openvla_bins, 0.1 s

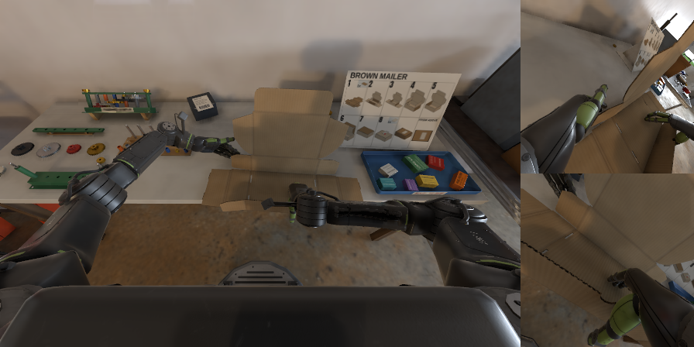R 111 110 625, 0 58 81, 9 -81 58, 96, tips 16 -9 123, 21 105 124, 4 105 125, -13 107 122, -28 103 103. L -125 -53 668, 69 72 -5, -53 46 -72, 0, tips 56 -104 74, 22 -106 124, 4 -107 125, -13 -107 122, -29 -104 102. Base. Head 0 55. Camera 1298, 0 -57 -82

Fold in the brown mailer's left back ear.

128 128 128 128 128 128 253 128 128 128 128 128 128 128 128 128 128 128 128 128 128 128 128 131 125 123 123 132 1 128 128 128 128 128 128 128 128 128 128 128 128 128 128 128 128 128 128 128 128
